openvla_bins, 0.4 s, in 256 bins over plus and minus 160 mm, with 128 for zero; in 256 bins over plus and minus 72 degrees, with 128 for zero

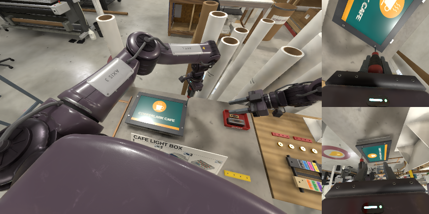R 349 2 527, -67 20 71, -31 80 -52, 47. L 188 -90 686, 0 54 84, -26 -81 52, 29. Base. Head 23 57. Camera 1622, 0 -54 -84

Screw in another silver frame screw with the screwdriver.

128 128 128 128 128 128 108 128 128 128 128 92 71 1 128 128 128 128 128
